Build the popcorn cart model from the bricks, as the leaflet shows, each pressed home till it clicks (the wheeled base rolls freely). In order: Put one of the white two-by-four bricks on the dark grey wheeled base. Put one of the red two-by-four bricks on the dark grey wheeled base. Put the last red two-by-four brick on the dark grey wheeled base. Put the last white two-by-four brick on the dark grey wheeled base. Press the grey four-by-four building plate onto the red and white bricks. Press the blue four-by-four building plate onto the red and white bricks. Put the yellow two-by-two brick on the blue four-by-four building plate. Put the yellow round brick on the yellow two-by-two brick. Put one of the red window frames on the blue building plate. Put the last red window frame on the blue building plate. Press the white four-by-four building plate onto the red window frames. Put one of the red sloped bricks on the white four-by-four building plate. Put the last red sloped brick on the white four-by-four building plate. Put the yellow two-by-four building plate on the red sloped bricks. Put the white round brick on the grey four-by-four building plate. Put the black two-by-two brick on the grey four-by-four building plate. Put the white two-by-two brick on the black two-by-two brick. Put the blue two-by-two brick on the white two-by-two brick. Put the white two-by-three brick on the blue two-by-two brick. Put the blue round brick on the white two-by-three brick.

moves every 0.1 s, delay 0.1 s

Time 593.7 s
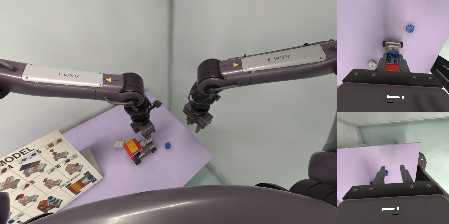C553 R527626321500600500563500423042e591527300 L472634315500600499563499423031e409532293

L500510499
L500506499
L500503499
hold
hold
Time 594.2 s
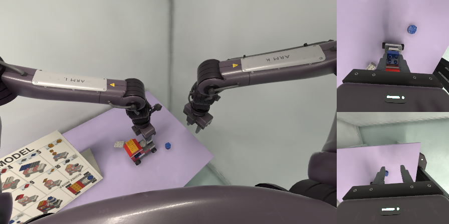C553 R527626321500600500563500423042e591527300 L472639315500600500563499423031e410535294

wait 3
L500500498
hold
L500501498
L500501498
L500502499
L500503499
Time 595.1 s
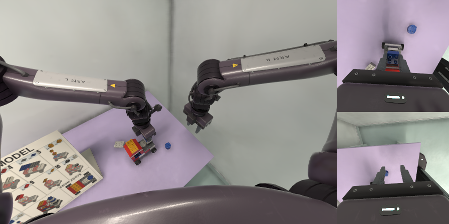C553 R527626321500600500563500423042e591527300 L472639315500600500563499423031e410536294

L500504499
L500504499
L500505499
L499507499
hold
